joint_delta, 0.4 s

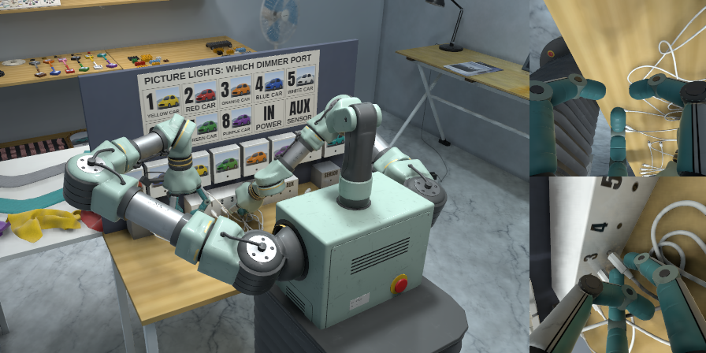R joints 107 12 -135 103 -156 57 117, 628 -43 38, 70 12 -71, -71 20 -67, 20, tips 0 28 102, 14 8 151, -9 3 148. L joints 116 44 -103 113 -105 107 43, 436 204 188, 0 0 -100, 99 17 0, 28, tips 0 22 133, 20 -11 132, -19 -11 133. Torso joints 279. Base. Camera -667 623 924, 76 -45 -47, -51 -86 0

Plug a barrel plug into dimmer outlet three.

R497503504493500499493485i492496497m508499497 L500499500499500500500499t500500500i499501500m500500500 B500500500
